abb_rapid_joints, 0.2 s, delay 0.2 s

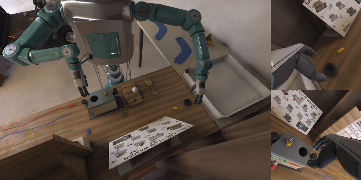R joints 78 38 -81 131 42 -92 81, 421 -100 234, 0 0 -100, 99 12 0, 46, tips 15 16 124, 24 77 125, 7 78 126. L joints 28 83 -48 80 97 -28 -13, 440 576 111, 0 -1 -100, -100 0 0, 76, tips 15 -1 125, 24 -92 126, 6 -92 125. Torso joints 370. Base. Camera 817 161 863, -51 3 -86, 6 100 0
T_ROB_R: MoveAbsJ [77.6,38.0,-81.0,130.6,42.0,-92.4,80.7], vmax, fine, tool0;
T_ROB_R: g_MoveTo 46.3;
T_ROB_R: Set_thumb [14.8,16.1,124.3];
T_ROB_R: Set_index [23.9,77.4,125.4];
T_ROB_R: Set_middle [6.8,77.5,125.6];
T_ROB_L: MoveAbsJ [27.5,83.4,-47.7,79.6,97.0,-28.1,-12.7], vmax, fine, tool0;
T_ROB_L: g_MoveTo 75.9;
T_ROB_L: Set_thumb [14.7,-1.1,124.6];
T_ROB_L: Set_index [23.7,-92.1,125.9];
T_ROB_L: Set_middle [6.1,-91.9,125.3];
Set_torso [369.6];
Set_base [0.0,0.0,0.0];

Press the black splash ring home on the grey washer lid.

T_ROB_R: g_MoveTo 46.7;
T_ROB_R: Set_thumb [15.1,15.9,124.0];
T_ROB_R: Set_index [23.6,77.7,124.8];
T_ROB_R: Set_middle [6.6,77.6,124.8];
T_ROB_L: MoveAbsJ [27.1,82.7,-48.0,79.1,96.8,-27.2,-12.9], vmax, fine, tool0;
T_ROB_L: g_MoveTo 76.1;
T_ROB_L: Set_thumb [14.7,-1.0,124.6];
T_ROB_L: Set_index [23.7,-92.3,125.9];
T_ROB_L: Set_middle [6.1,-92.1,125.3];
